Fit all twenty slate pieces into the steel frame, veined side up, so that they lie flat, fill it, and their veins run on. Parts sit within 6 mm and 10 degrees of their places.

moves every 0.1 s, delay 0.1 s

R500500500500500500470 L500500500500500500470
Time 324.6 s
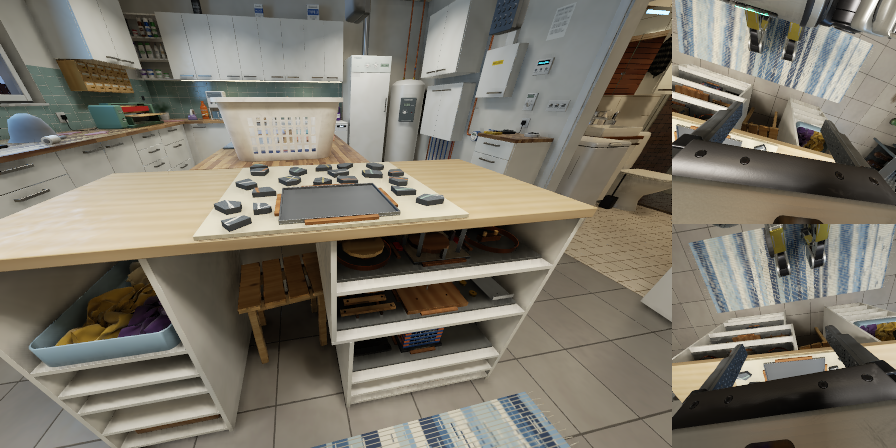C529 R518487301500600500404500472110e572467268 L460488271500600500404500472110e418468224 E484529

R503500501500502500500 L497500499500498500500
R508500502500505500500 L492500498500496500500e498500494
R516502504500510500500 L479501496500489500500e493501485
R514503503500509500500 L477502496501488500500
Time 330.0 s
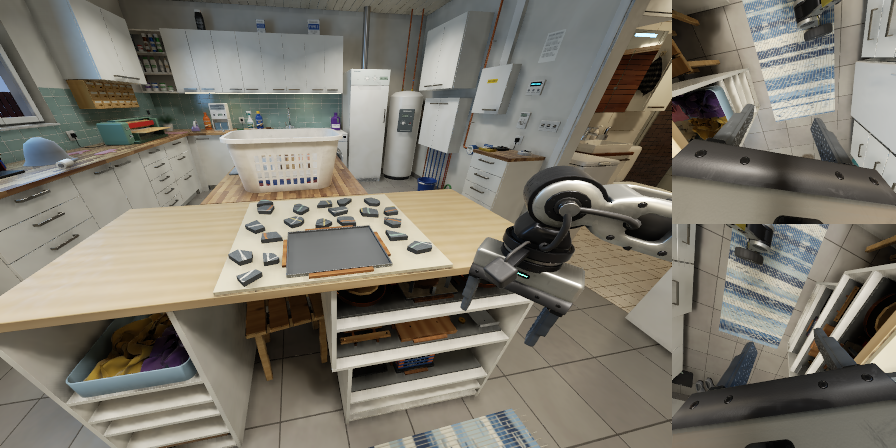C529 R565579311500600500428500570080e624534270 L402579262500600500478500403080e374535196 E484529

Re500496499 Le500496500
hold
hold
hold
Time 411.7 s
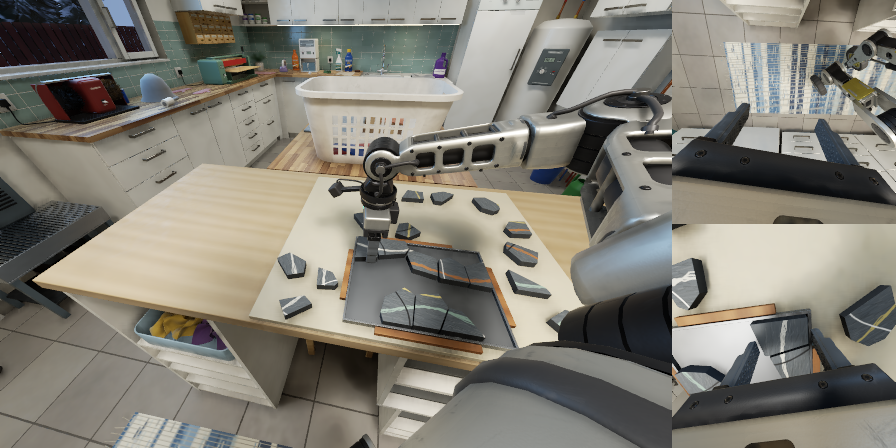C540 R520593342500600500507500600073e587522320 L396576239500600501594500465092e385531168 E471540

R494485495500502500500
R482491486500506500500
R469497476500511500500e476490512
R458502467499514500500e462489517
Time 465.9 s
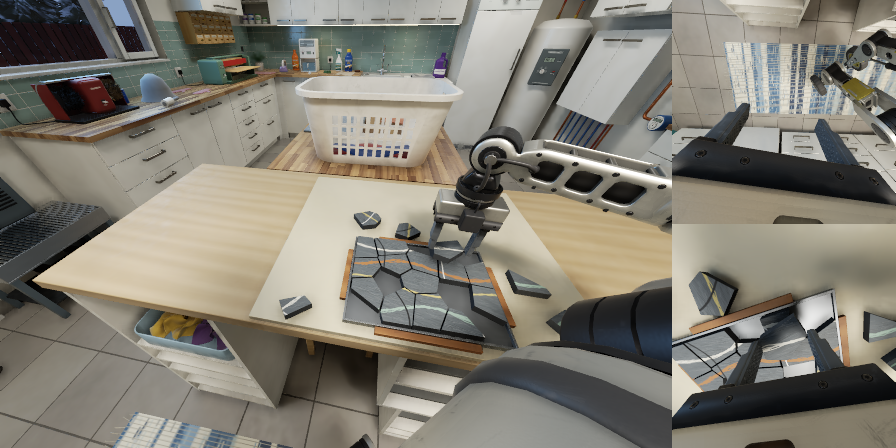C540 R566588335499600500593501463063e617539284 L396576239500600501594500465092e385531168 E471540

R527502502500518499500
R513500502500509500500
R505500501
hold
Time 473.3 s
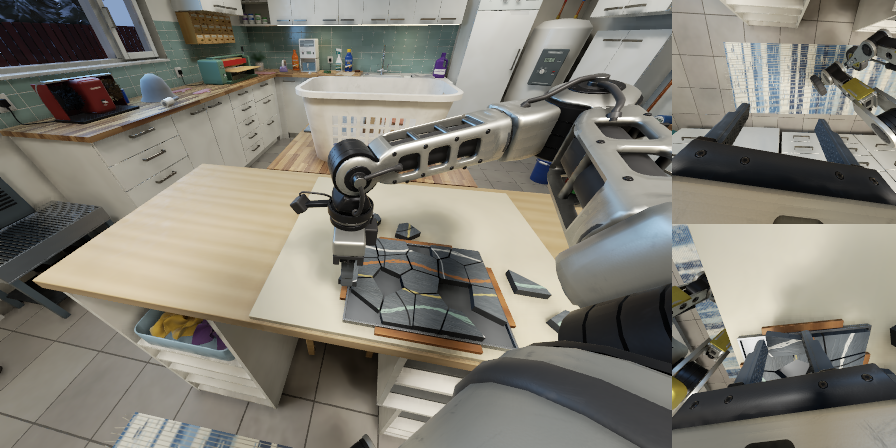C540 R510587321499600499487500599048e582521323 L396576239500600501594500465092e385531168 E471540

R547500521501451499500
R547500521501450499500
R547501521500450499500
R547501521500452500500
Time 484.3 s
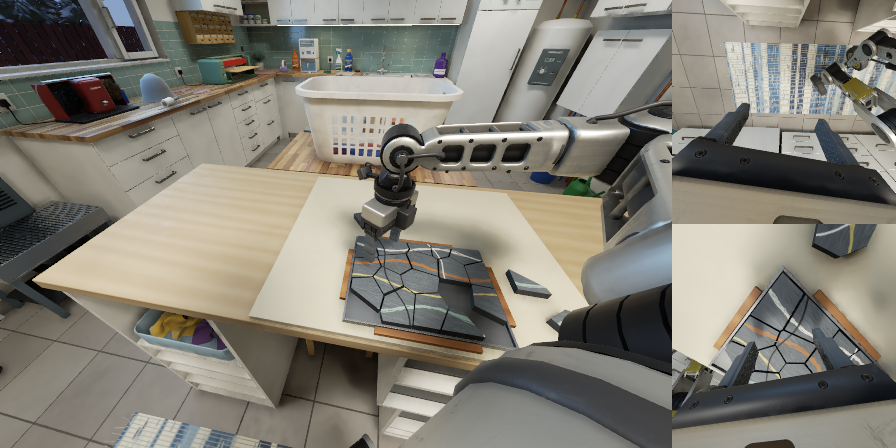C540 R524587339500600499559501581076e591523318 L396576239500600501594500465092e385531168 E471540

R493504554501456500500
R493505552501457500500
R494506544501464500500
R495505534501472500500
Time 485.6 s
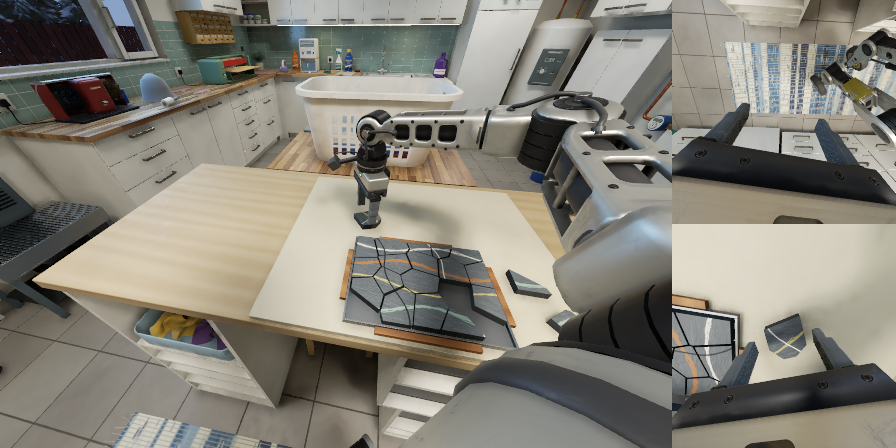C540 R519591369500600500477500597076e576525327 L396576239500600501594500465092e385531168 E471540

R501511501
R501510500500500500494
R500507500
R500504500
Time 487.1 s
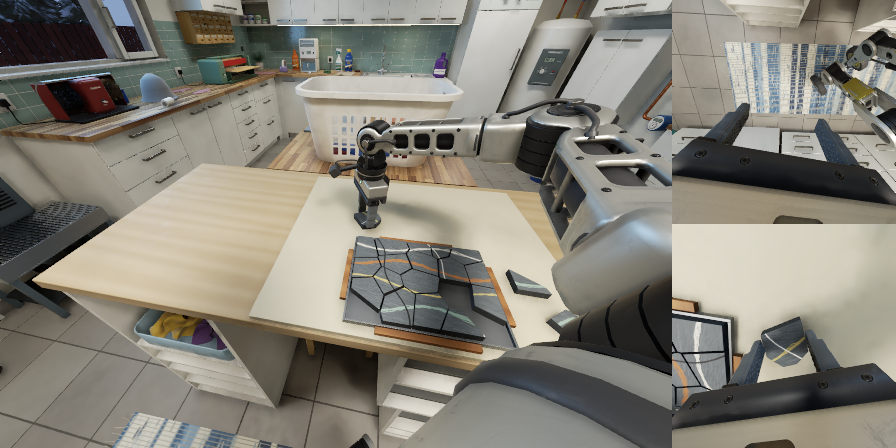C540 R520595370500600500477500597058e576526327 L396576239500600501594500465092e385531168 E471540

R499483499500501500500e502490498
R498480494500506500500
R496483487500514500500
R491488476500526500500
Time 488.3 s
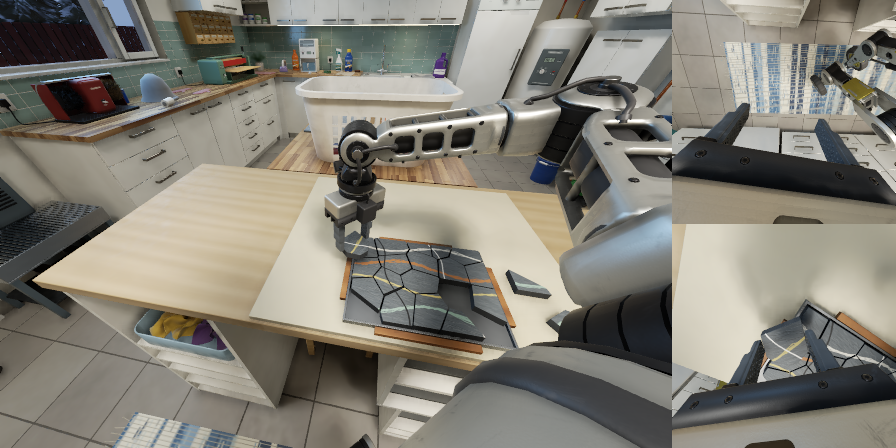C540 R508587334500600500590500543058e578520325 L396576239500600501594500465092e385531168 E471540

R491499475500529500500
R494499485499518500500
R497500492499509500500
hold
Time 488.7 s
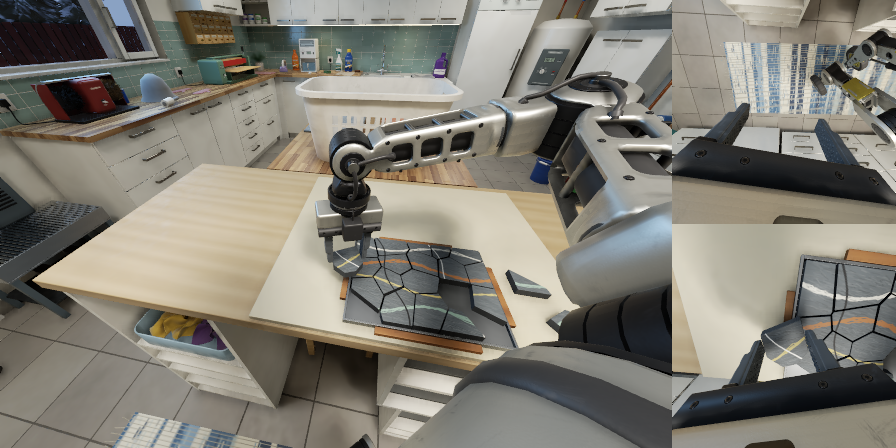C540 R505587327500600500599500515058e576519326 L396576239500600501594500465092e385531168 E471540

R500500499500501500500
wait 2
B500500499
B500500492
B500500479
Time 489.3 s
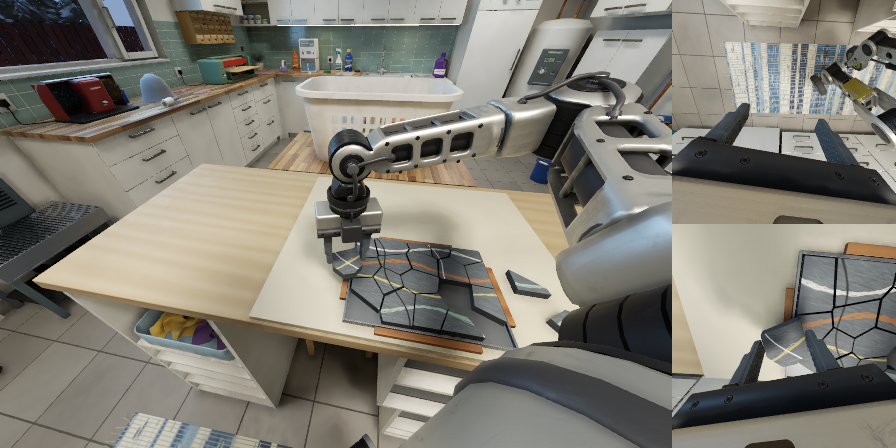C540 R505587326500600500599500514058e576519326 L396576239500600501594500465092e385531168 E471540

B500500464
R501500501 L501500501 B500500451
B500500440
R501499500 L500500501 B500500432
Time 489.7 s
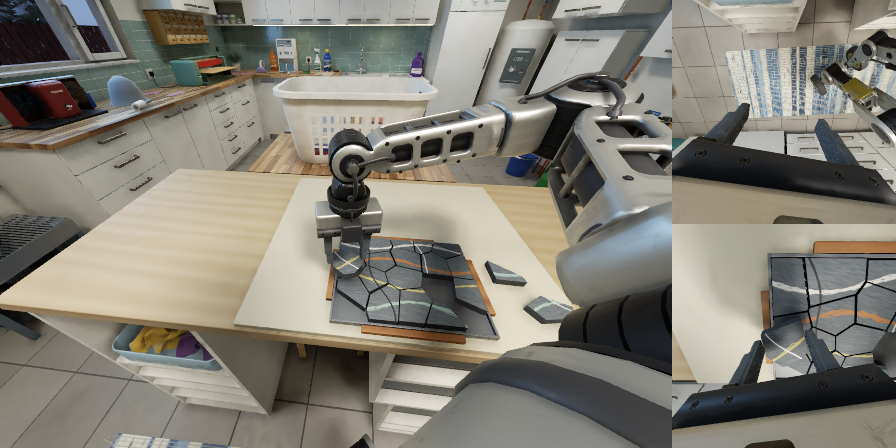C540 R505587327500600500599500514058e579519324 L396576240500600501594500465092e384531172 E471540

B500500427
B500500426
B500500428
R500500500 B500500433
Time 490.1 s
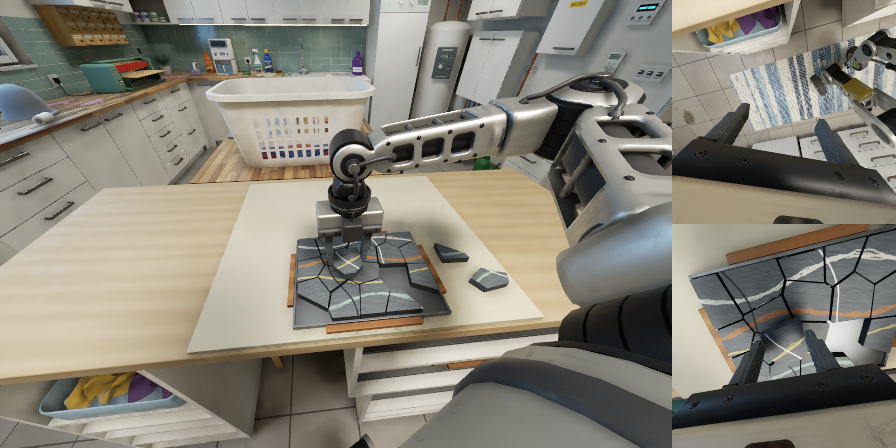C540 R505587327500600500599500514058e579519324 L396576240500600501594500465092e384531172 E471540

B500500441
B500500452
B500500466
L500500499 B500500481
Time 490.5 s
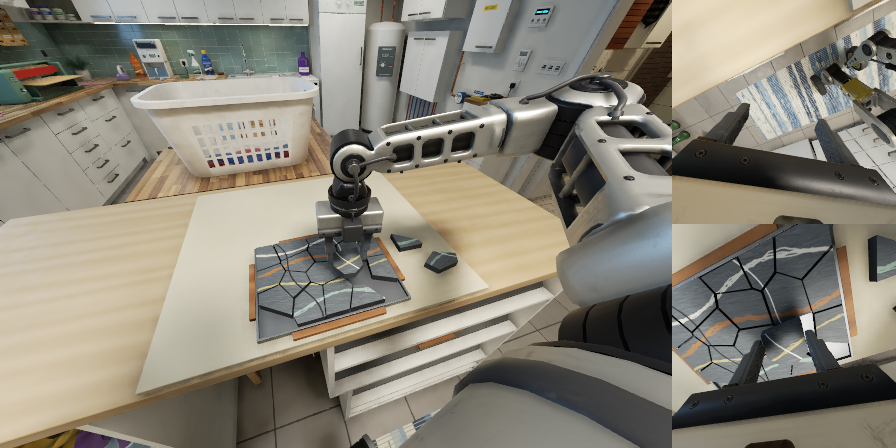C540 R505587327500600500599500514058e576519326 L396576240500600501594500465092e385531169 E471540

R499499500
R498499500 L500500499
hold
hold
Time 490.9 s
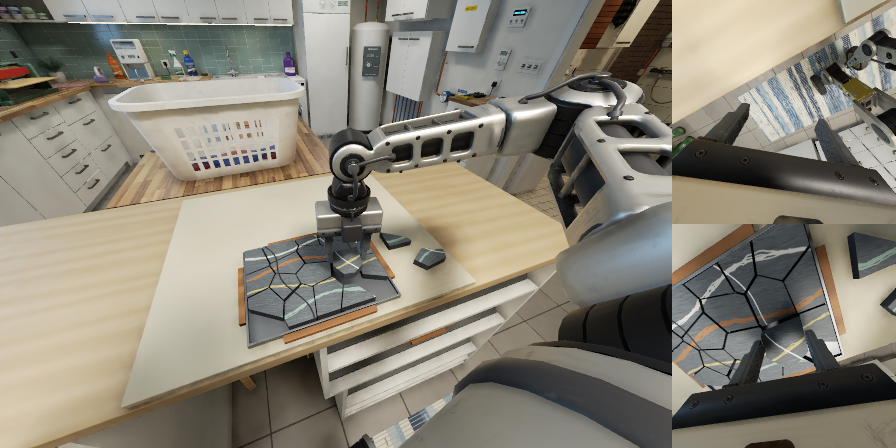C540 R505587327500600500599500514058e576519326 L396576240500600501594500465092e385531168 E471540

hold
R500504500
R501507500
R501505500
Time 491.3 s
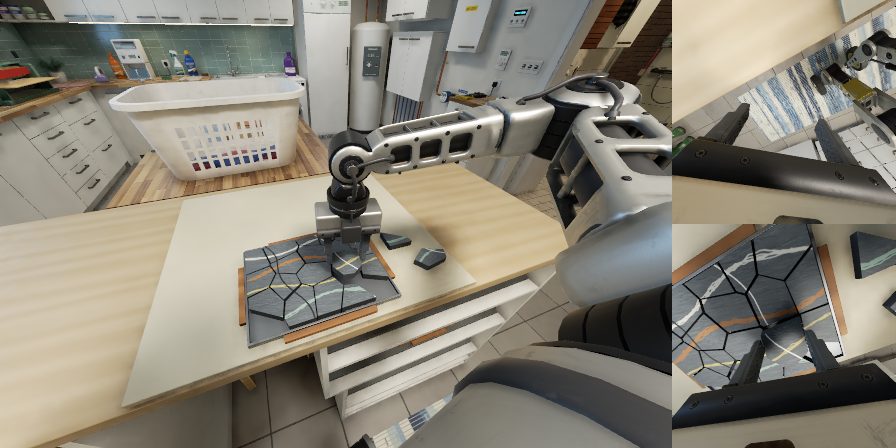C540 R505588327500600500599500514058e576520326 L396576240500600501594500465092e385531168 E471540

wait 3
R500500500
hold
hold
R500501499500501500500
R500504498
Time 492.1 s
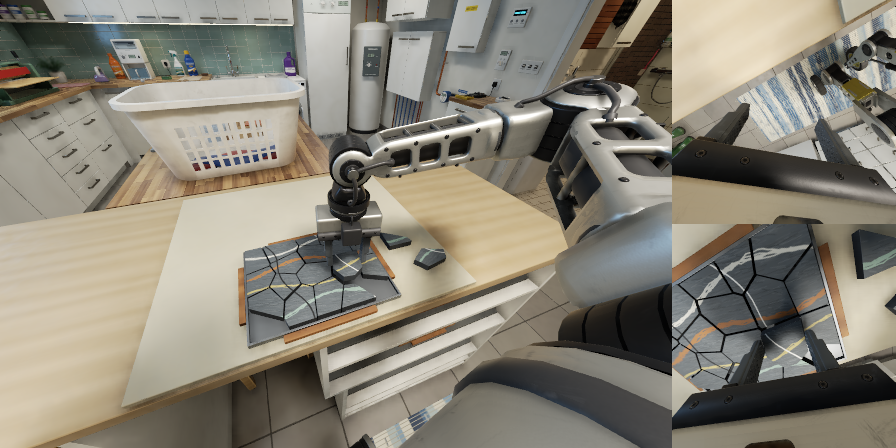C540 R505589327500600500599500514058e576520326 L396576240500600501594500465092e385531168 E471540

R500508498500501500500
R500511499
R500509500
R500504501
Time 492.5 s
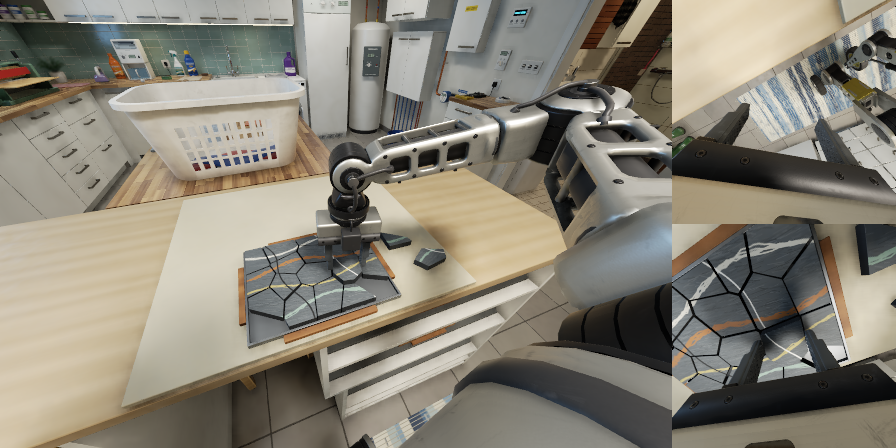C540 R505593326500600500599500512058e575522327 L396576240500600501594500465092e385531168 E471540

R500501500
R500501500500500500514
R500501500500500500507
hold
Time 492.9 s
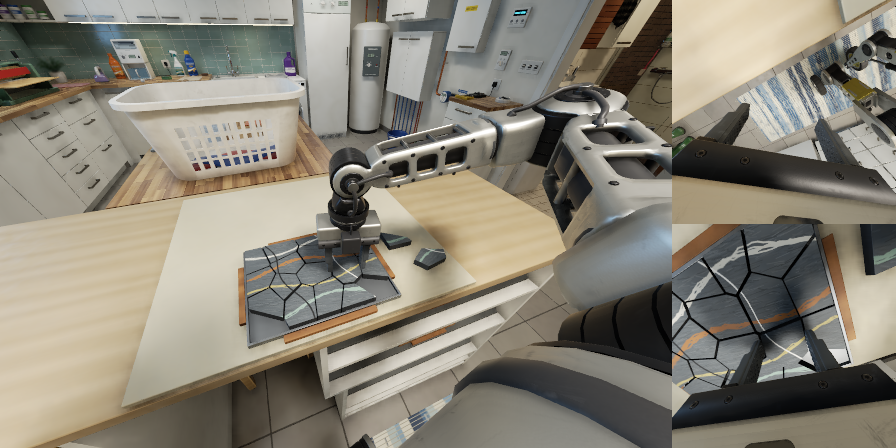C540 R505593326500600500599500512071e575522327 L396576240500600501594500465092e385531168 E471540

hold
hold
hold
R500493500
R501487500
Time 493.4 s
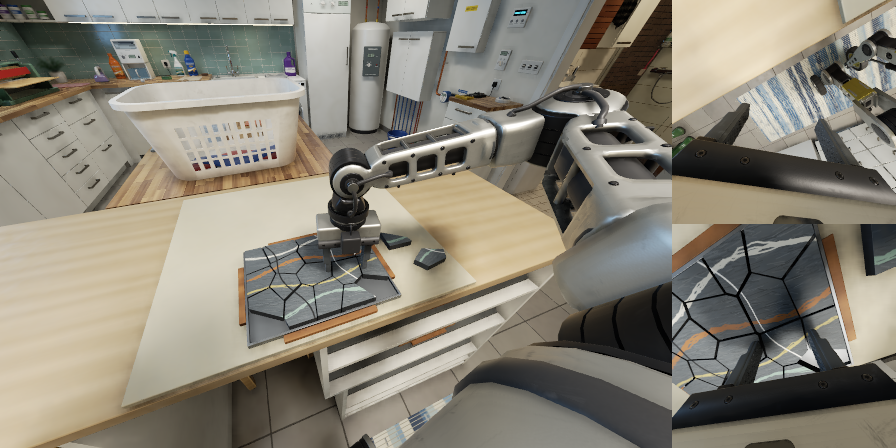C540 R505593326500600500599500512065e575522327 L396576240500600501594500465092e385531168 E471540

R503486500500502500500
R507488501500505500500
R522492505500516500500
R538496508500528500500
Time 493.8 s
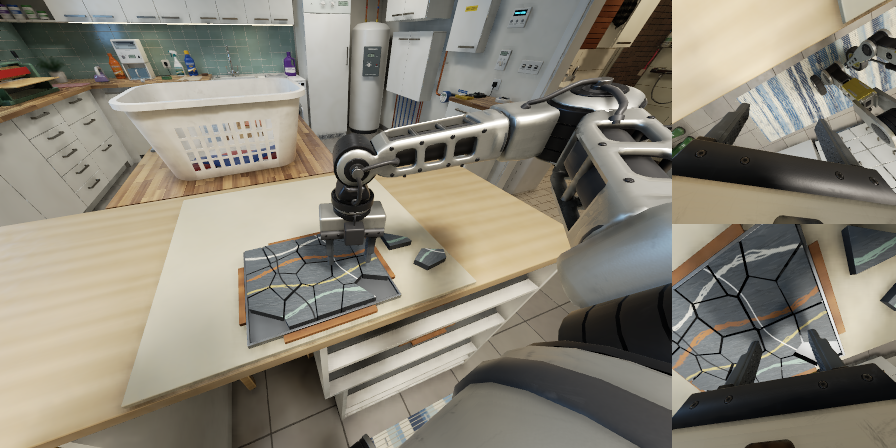C540 R510587327500600500600500501065e581521324 L396576240500600501594500465092e385531168 E471540

R554500511500538500500
R563502513500544500500
R566503513500546499500
R563504513500544499500
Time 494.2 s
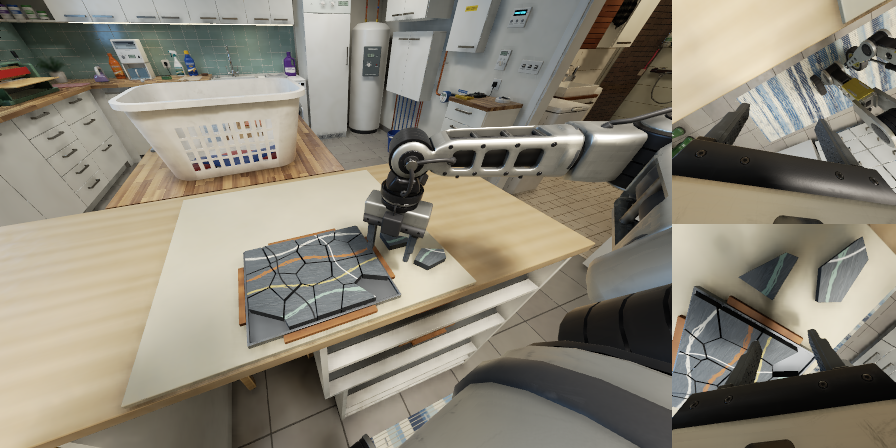C540 R534588332500600500583500444065e602527309 L396576240500600501594500465092e385531168 E471540

R553505511500538499500
R542505509500530499500
R526504506500518499500
R512503503500509500500
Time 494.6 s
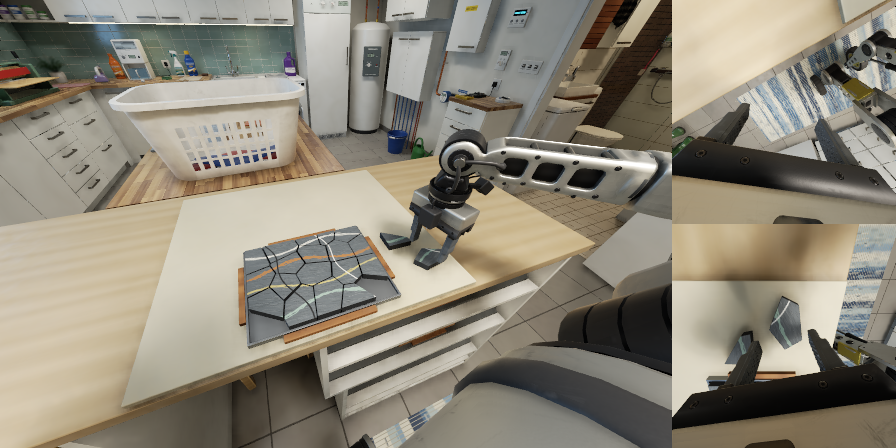C540 R552590336500600500550500414065e612532296 L396576240500600501594500465092e385531168 E471540

R504502501
hold
hold
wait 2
R499504500
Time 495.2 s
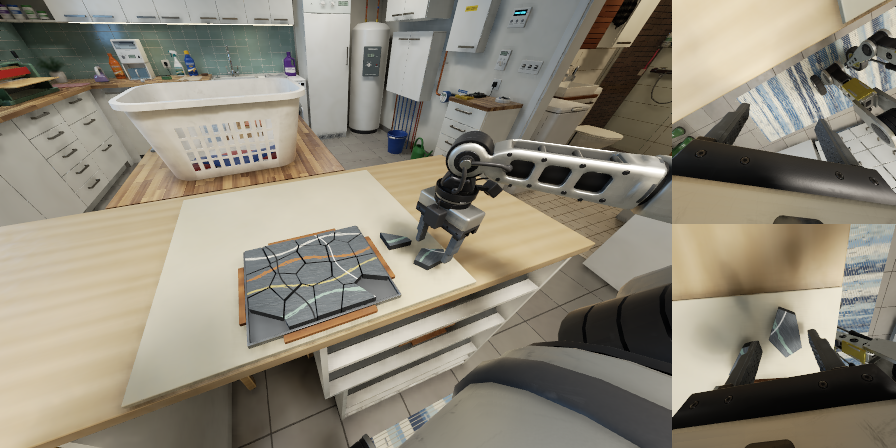C540 R554590337500600500548500412065e612533295 L396576240500600501594500465092e385531168 E471540

R498508500
R499510500
R499509500500500500495
R500507499
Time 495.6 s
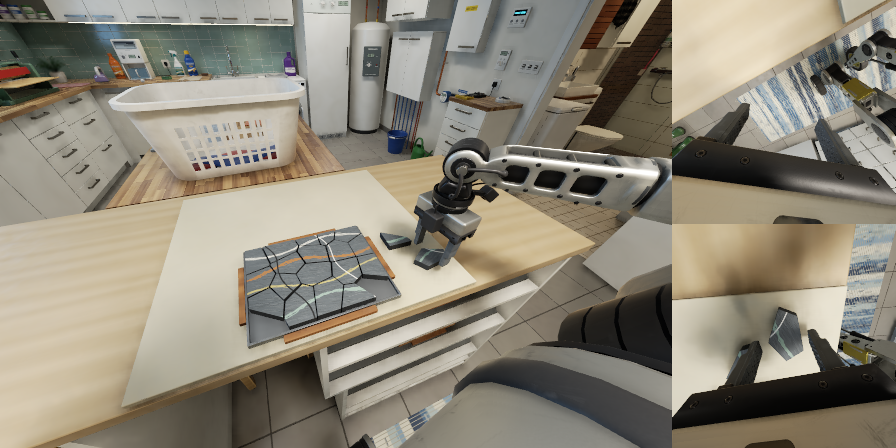C540 R553594337500600500548500412061e612533296 L396576240500600501594500465092e385531168 E471540

R500505500
hold
hold
R500500500501500500496
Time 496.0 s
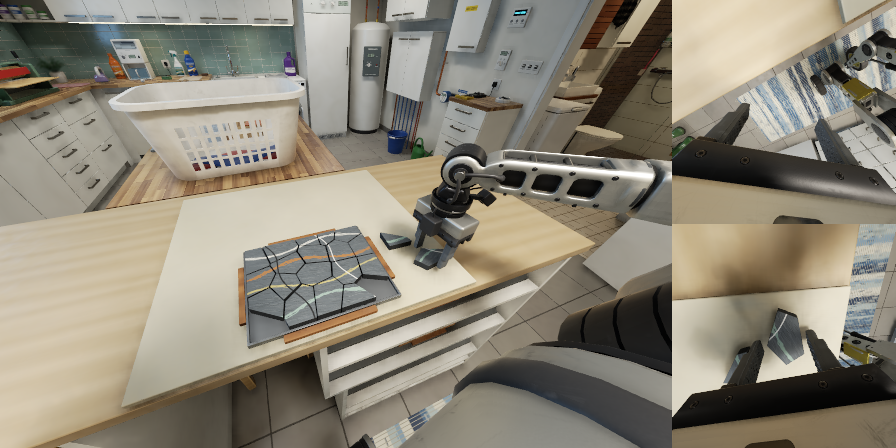C540 R553595337500600500548500412060e612533296 L396576240500600501594500465092e385531168 E471540

hold
hold
hold
R500500500500500500480
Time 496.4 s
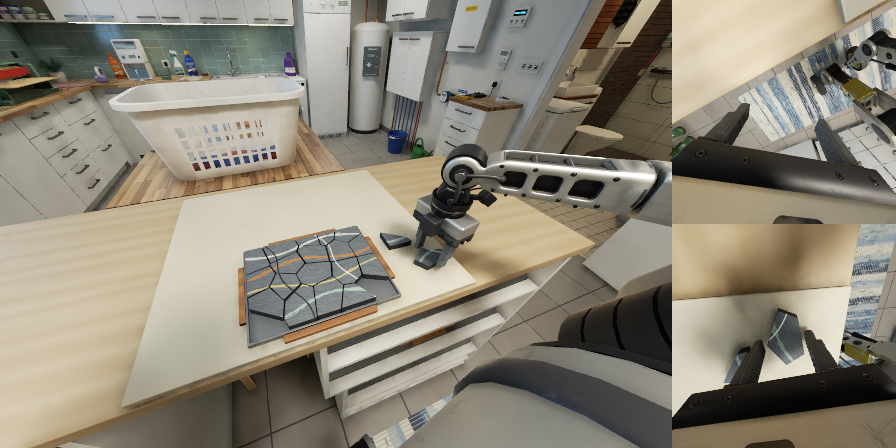C540 R553595337500600500548500412056e612533296 L396576240500600501594500465092e385531168 E471540

hold
hold
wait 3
R500492500
R499484499500499500500
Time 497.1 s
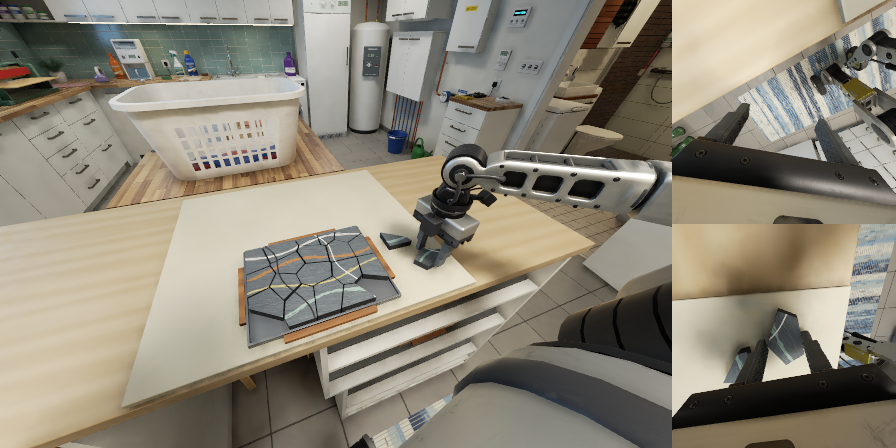C540 R553595337500600500548500412047e612533296 L396576240500600501594500465092e385531168 E471540

R497482498500493500500
R493485495499485500500
R487490492499471500500
R482494489500460500500
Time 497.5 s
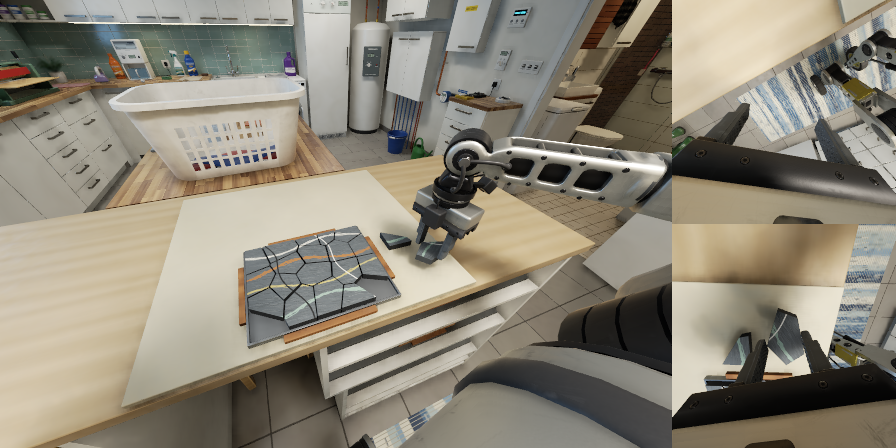C540 R550588335500600500567500426047e611532297 L396576240500600501594500465092e385531168 E471540

R479498486500453500500
R478499485500451500500
R478500485500450500500
R477500485500450500500e489492515 Le500500501
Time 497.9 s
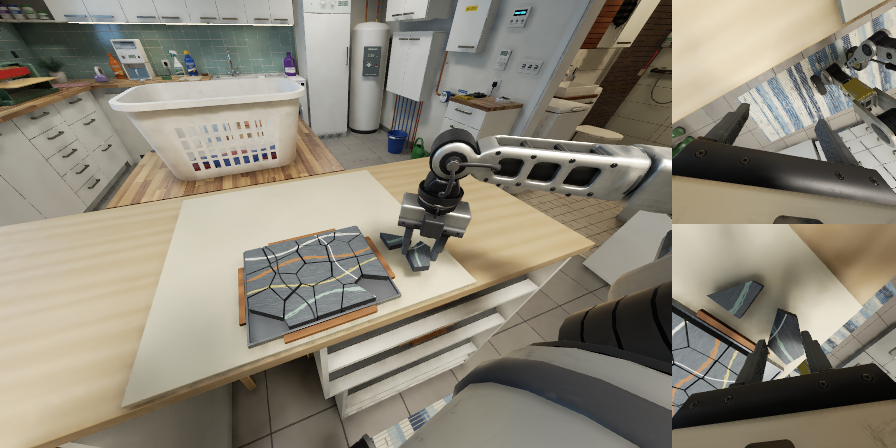C540 R542587329501600500598500478047e609531301 L396576240500600501594500465092e385531168 E471540

R477500486499450500500
R478499486500450500500
R478501485499450501500
R478500485499450501500
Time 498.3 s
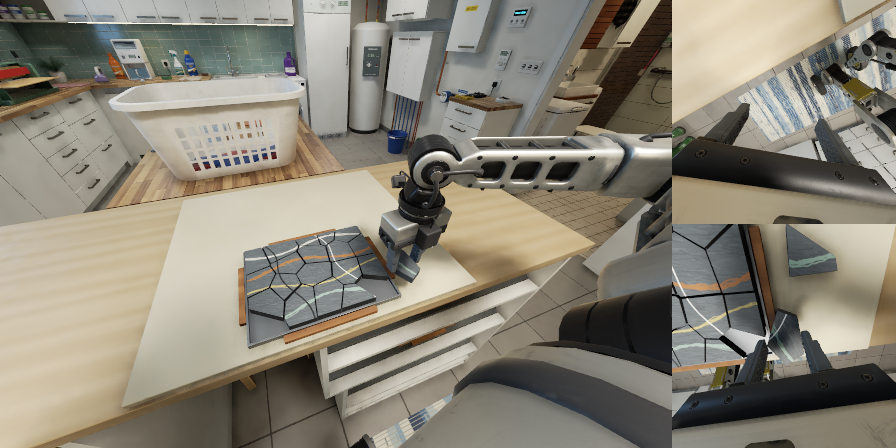C540 R533588323501600500586499550047e604528307 L396576240500600501594500465092e385531168 E471540

R478501485500451500500e483491517
R479501486500453500500e480489517
R483501489500460500500
R487502491500469500500
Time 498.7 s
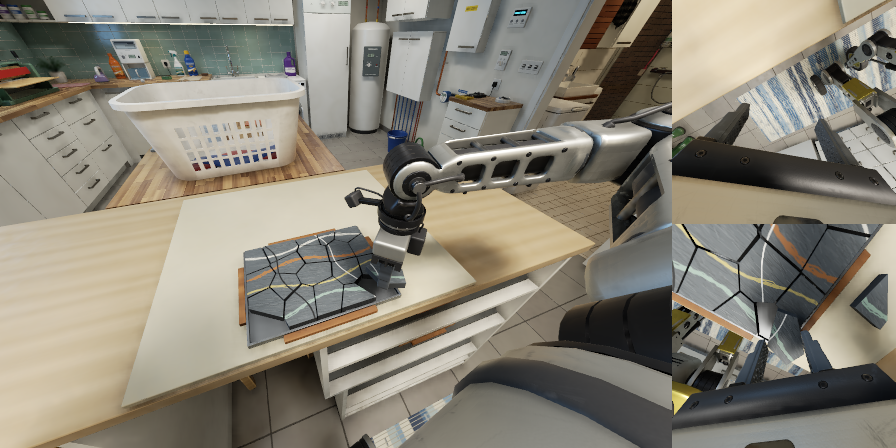C540 R523588316501600500527500596047e594523316 L396576240500600501594500465092e385531168 E471540

R492502494500481500500
R495500497500491501500
R498500499499497501500
R500500500
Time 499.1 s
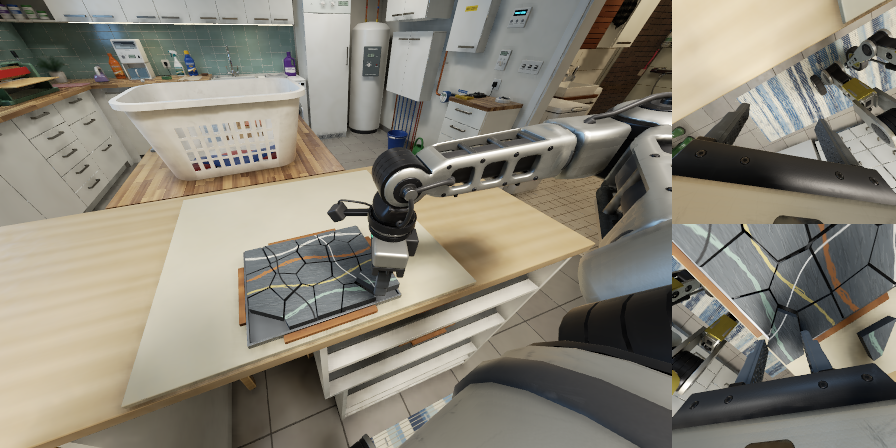C540 R520589314500600500509500600047e592523318 L396576240500600501594500465092e385531168 E471540

hold
hold
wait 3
R500501501501500500500
R500504501
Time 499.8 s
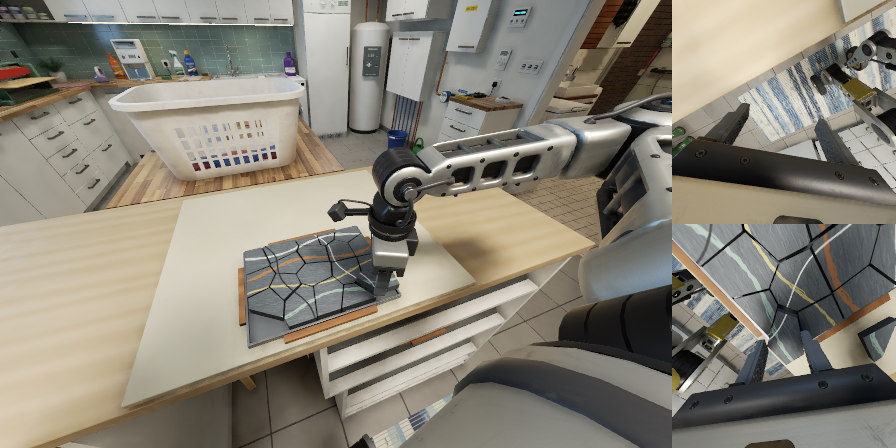C540 R521589315500600500509500600047e592523318 L396576240500600501594500465092e385531168 E471540

R500508500
R500510500
R500508500
R500505500
